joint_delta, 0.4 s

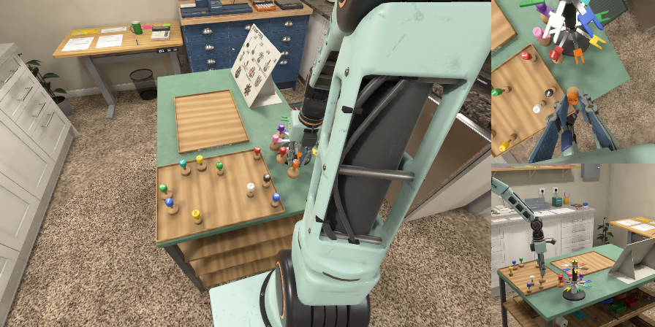R joints 14 13 -11 125 6 37 -12, 395 -163 176, 10 -2 -99, -31 -95 -1, 24. Torso joints 431. Base. Head -15 50. Camera -6 115 703, 62 -17 -77, -26 -97 0

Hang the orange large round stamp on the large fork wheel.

R561614509432543452422496 B500500500 E500500
